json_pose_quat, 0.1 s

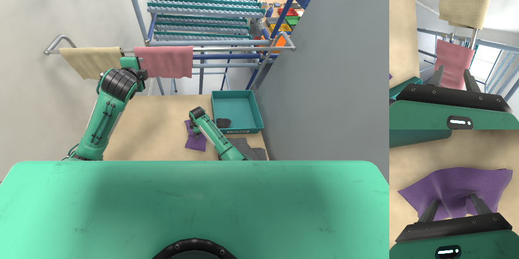R 525 -13 29, 0 0 -100, -100 -7 0, 84. L 594 218 474, 91 1 -41, 41 0 91, 50. Base. Head 0 62. Camera 119 1 830, 47 0 -88, 0 -100 0
{"right": {"position": [0.525, -0.013, 0.029], "rotation": [0.001, -0.731, 0.682, 0.000], "gripper": 0.084}, "left": {"position": [0.594, 0.218, 0.474], "rotation": [0.381, 0.589, 0.598, 0.388], "gripper": 0.050}, "base": [0.000, 0.000, 0.000], "head": [-0.001, 1.082]}

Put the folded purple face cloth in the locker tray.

{"right": {"position": [0.521, -0.012, 0.023], "rotation": [0.001, -0.728, 0.686, 0.000]}, "head": [-0.002, 1.082]}
